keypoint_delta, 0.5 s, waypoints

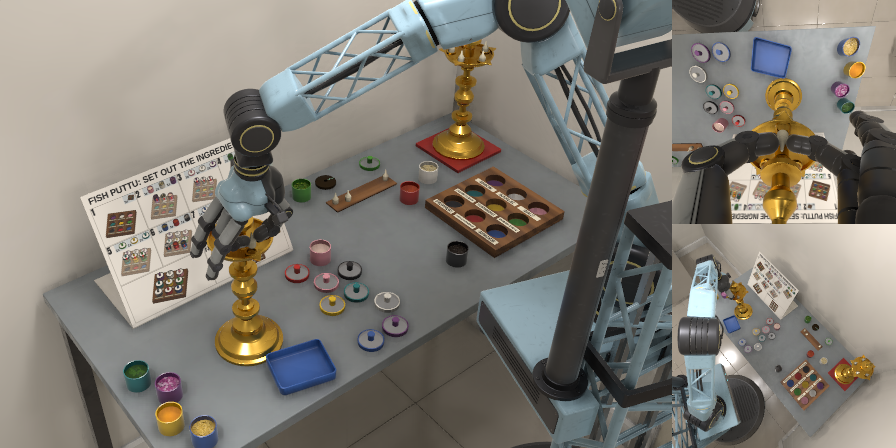R -151 974 1157, -7 99 12, -84 0 -55, 8, tips 0 -18 158, 30 94 176, 0 13 160, -30 95 176. Base. Camera 1284, 0 63 78, 100 0 0

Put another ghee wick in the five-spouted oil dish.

R500518501494499496507499504t500501499i500500500m500498499r500500500 B500500500
